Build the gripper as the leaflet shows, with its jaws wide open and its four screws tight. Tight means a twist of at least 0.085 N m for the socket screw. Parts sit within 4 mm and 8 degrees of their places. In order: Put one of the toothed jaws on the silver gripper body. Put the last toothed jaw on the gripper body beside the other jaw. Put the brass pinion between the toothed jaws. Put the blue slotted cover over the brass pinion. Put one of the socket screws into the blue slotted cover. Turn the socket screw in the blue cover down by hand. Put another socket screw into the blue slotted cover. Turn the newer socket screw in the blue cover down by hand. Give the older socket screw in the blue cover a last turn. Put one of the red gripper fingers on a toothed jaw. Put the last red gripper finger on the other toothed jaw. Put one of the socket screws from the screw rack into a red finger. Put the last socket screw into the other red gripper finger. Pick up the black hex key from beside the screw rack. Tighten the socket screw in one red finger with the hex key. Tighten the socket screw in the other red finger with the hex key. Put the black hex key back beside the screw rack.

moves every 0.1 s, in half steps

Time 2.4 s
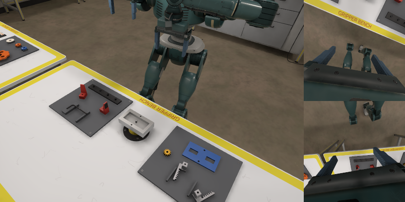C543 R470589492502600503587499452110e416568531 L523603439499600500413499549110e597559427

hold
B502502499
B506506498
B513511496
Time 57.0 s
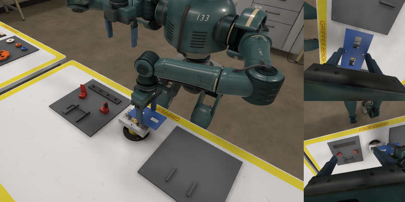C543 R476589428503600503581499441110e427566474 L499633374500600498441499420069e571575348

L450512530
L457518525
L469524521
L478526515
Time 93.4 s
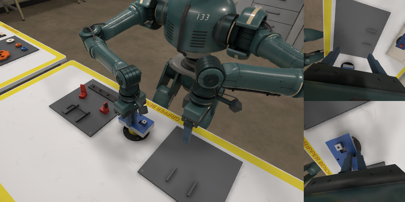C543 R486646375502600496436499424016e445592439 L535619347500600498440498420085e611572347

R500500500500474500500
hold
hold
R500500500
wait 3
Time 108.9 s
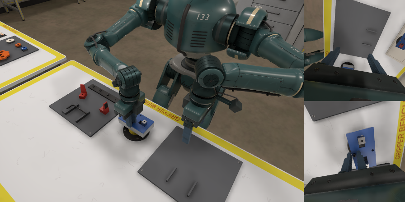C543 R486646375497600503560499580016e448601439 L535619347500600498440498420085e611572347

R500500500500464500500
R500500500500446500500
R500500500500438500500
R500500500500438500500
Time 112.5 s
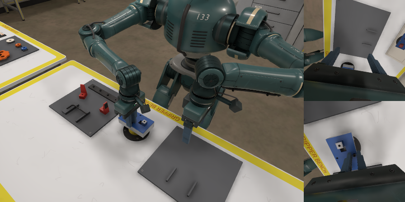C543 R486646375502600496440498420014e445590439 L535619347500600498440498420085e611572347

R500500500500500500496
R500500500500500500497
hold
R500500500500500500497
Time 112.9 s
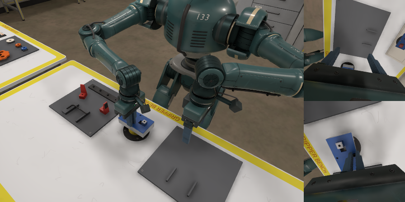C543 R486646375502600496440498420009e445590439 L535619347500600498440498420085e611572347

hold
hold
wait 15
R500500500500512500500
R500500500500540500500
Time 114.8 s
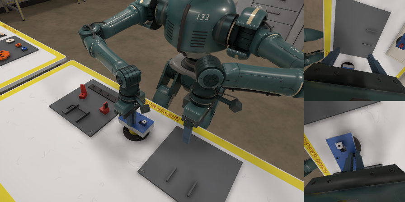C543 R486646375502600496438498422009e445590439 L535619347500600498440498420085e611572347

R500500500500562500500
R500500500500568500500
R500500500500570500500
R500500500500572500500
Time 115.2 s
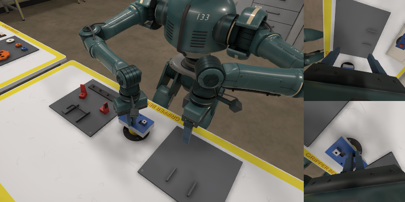C543 R486646375500600495411498454009e445591439 L535619347500600498441498420085e611572347

R500500500500570500500
R500500500500570500500
R500500500500570500500
R500500500500570500500
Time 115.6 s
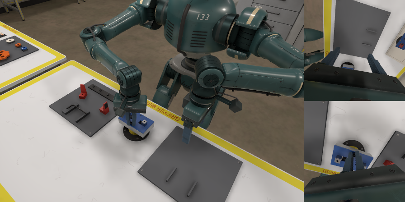C543 R486646375498600496400498505009e446593439 L535619347500600498440498420085e611572347

R500500500500570500500
R500500500500570500500
R500500500498558500500
R500500500498530500500
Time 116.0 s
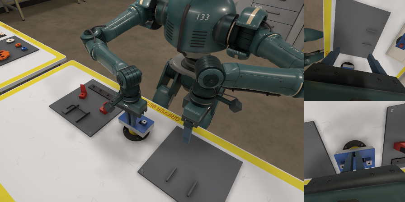C543 R486646376496600497418498557009e446594439 L535619347500600498440498420085e611572347

R500500500500508500500
hold
hold
R500500500500500500507
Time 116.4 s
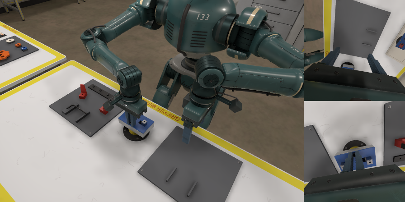C543 R486646376496600497420498560009e446594439 L535619347500600498441498420085e611572347

hold
hold
hold
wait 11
R500498500
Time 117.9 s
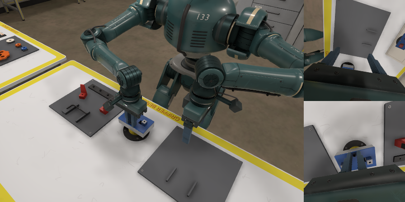C543 R486646376496600497420498560016e446594439 L535619347500600498440498420085e611572347

hold
hold
hold
R500500500500500500496
hold
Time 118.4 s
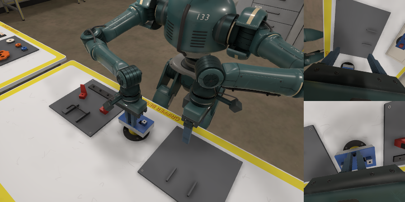C543 R486646376496600497420498560012e446594439 L535619347500600498440498420085e611572347

R500500500500500500497
hold
R500500500500500500497
hold
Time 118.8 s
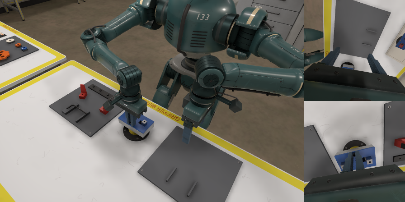C543 R486646376496600497420498560009e446594439 L535619347500600498440498420085e611572347

hold
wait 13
R500500500500506500500
R500500500500518500500
R500500500500528500500
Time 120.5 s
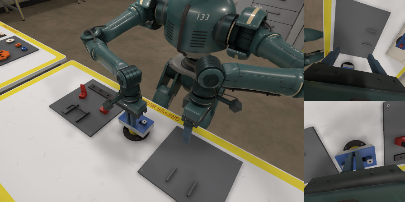C543 R486646376496600498424498564009e446594439 L535619347500600498440498420085e611572347

R500500500500532500500
R500500500498532500500
R500500500498530500500
R500500500500530500500
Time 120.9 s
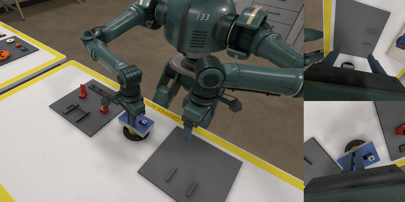C543 R486646375495600498441499580009e446595439 L535619347500600498440498420085e611572347

R500500500500530500500
R500500500500532500500
R498500500500532500500
R498500500500530500500
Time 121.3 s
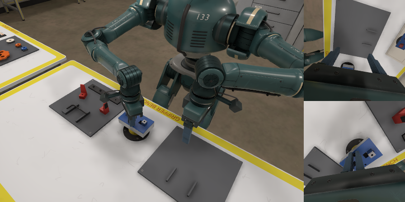C543 R486646375495600499461499592009e447596439 L535619347500600498441498420085e611572347

R500500500500530500500
R500500500500530500500
R500500500498532500500
R500500500498532500500
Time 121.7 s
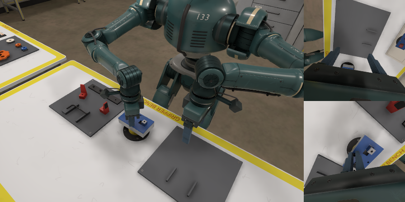C543 R486646375495600500483499599009e447597439 L535619347500600498440498420085e611572347

R498500500500530500500
R498500500500530500500
R500500500500530500500
R500500500500524500500
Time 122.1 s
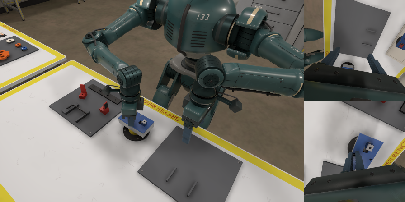C543 R486646375495600501506500600009e447598439 L535619347500600498441498420085e611572347

hold
hold
hold
R500500500500510500500
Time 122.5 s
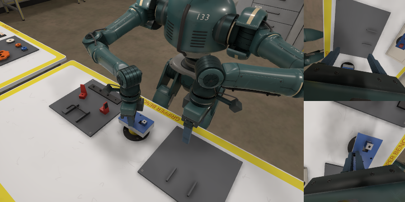C543 R486646375495600501511499599009e447598439 L535619347500600498440498420085e611572347

R500500500500530500500
R500500500498542500500
R500500500498546500500
R500500500500546500500
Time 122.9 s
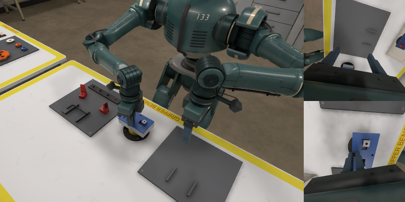C543 R486646375495600502538500593009e447599439 L535619347500600498440498420085e611572347

R500500500500546500500
R500500500500536500500
hold
R500500500500504500500
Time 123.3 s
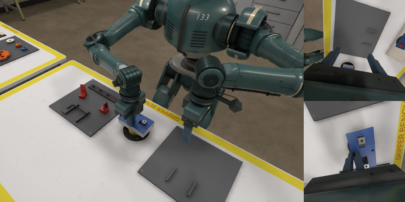C543 R486646375496600503559500580009e448600439 L535619347500600498440498420085e611572347

hold
hold
R500500500500500500507
hold
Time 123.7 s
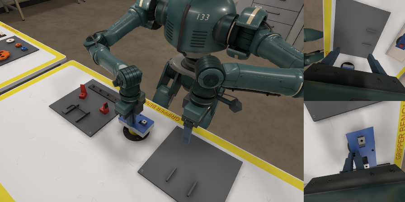C543 R486646375496600503560500580010e448600439 L535619347500600498440498420085e611572347

hold
hold
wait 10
R500500500500486500500
R500500500500462500500
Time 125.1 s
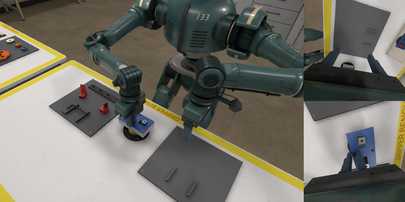C543 R486646375496600503557500582016e448600439 L535619347500600498440498420085e611572347

R500500500500444500500
R500500500502438500500
R500500500502438500500
R500500500500438500500
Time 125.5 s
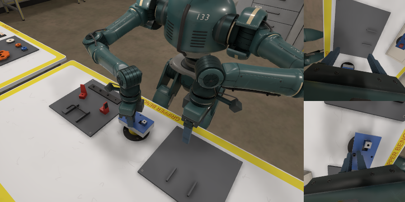C543 R486646375495600502522499598016e447598439 L535619347500600498440498420085e611572347

R498500500500438500500
R498500500500438500500
R500500500500438500500
R500500500500438500500
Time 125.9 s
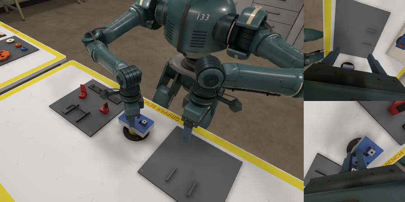C543 R486646375495600499470499595016e447596439 L535619347500600498440498420085e611572347

R500500500500438502500
R500500500502438502500
R502500500502438500500
R500498498500438500500
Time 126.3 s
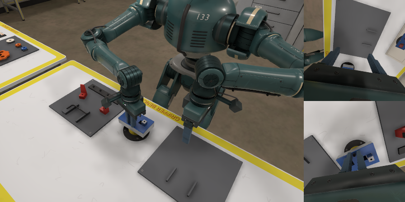C543 R486646375495600498430498572016e446594439 L535619347500600498441498420085e611572347

R498500500500438500500
R500500500500438500500
R500500500502438500500
R500500500502438500500
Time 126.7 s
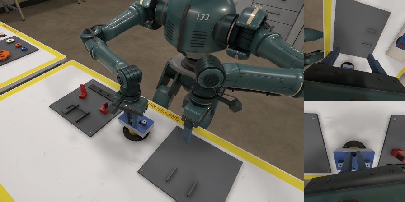C543 R486646375496600496405498533016e446593439 L535619347500600498440498420085e611572347

R502500500500440500500
R500500500500438500500
R500500500500438500500
R500500500500440500500
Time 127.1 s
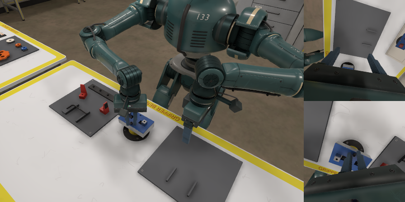C543 R486646375498600495401498487016e445591439 L535619347500600498440498420085e611572347

R500500500502438500500
R500500500502438500500
R502500500500438500500
R500500500500438500500
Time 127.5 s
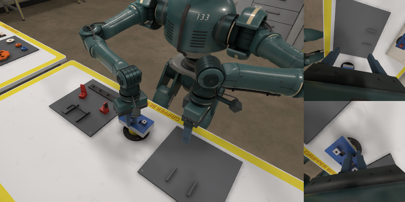C543 R486646375500600496417498444016e445590439 L535619347500600498440498420085e611572347

R500500500500438500500
R500500500500452500500
R500500500500476500500
hold
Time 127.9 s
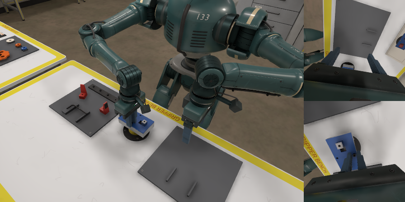C543 R486646375502600496440498420016e445589439 L535619347500600498440498420085e611572347

hold
hold
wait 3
R500500500500500500496
hold
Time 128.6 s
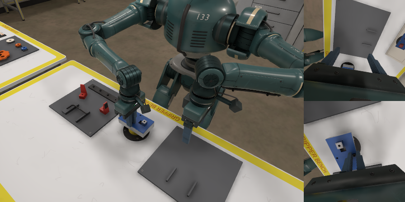C543 R486646375502600496440498420012e445589439 L535619347500600498440498420085e611572347

R500500500500500500497
hold
R500500500500500500497
hold
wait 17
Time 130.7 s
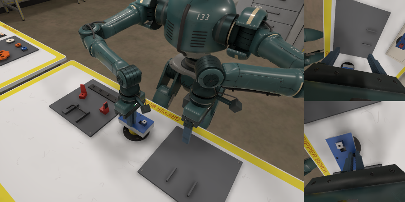C543 R486646375502600496440498420009e445589439 L535619347500600498440498420085e611572347

R500500500500518500500
R500500500500550500500
R500500500500572500500
R500500500500580500500
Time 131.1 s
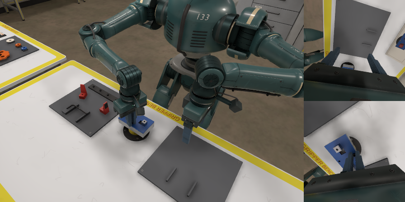C543 R486646375501600496423498436009e445590439 L535619347500600498440498420085e611572347

R500500500498580500500
R500500500498580500500
R500500500500580500500
R500500500500580500500
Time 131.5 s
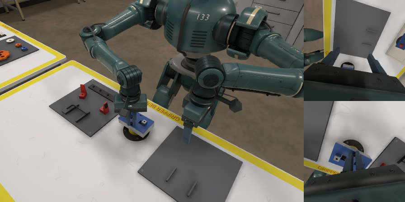C543 R486646375498600496400498498009e446592438 L535619347500600498440498420085e611572347

R500500500498580500500
R500500500498580500500
R500500500498580500500
R500500500500578500500
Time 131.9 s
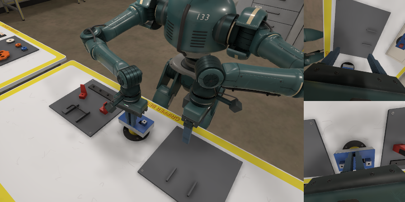C543 R486646375496600497413498549009e446593439 L535619347500600498440498420085e611572347

R500500500500578500500
R500500500498580500500
R500500500498582500500
R500500500498580498500
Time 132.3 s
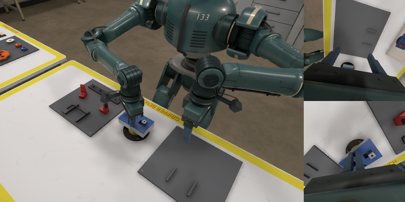C543 R486646375494600499462499592009e447596439 L535619347500600498440498420085e611572347

R500500500500580498500
R500500500500580500500
R500500500498580500500
R500500500498580500500
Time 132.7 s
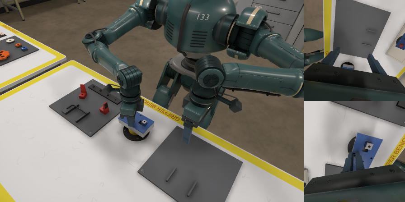C543 R486646375495600501513499599009e447598439 L535619347500600498441498420085e611572347

R500500500500580500500
R500500500500562500500
R500500500498530500500
hold
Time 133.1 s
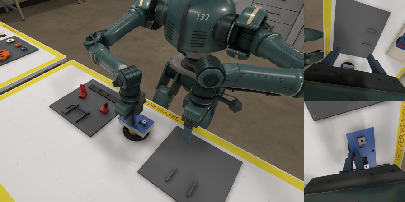C543 R486646375496600503559500580009e448600439 L535619347500600498440498420085e611572347

hold
R500500500500500500507
hold
hold
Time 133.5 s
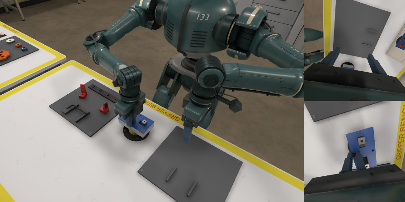C543 R486646375496600503560500580013e448600439 L535619347500600498441498420085e611572347

hold
hold
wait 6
R500500500500486500500
R500500500500462500500
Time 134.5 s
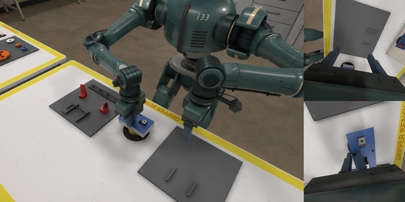C543 R486646375496600503557500582016e448600439 L535619347500600498440498420085e611572347

R500500500500444500500
R500500500502438500500
R500500500502438500500
R500500500500438500500
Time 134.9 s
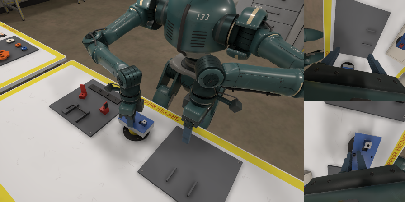C543 R486646375495600501516499599016e447598439 L535619347500600498440498420085e611572347

R498500500500438500500
R500500500500438500500
R500500498500438500500
R500500500500438502500
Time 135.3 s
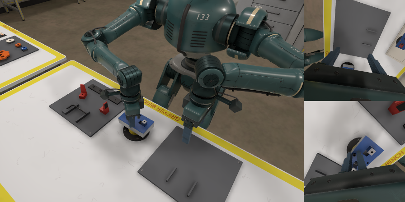C543 R486646375495600499470499595016e447596439 L535619347500600498440498420085e611572347

R498500500500438502500
R500500500502438500500
R500500500502438500500
R502500500500438500500
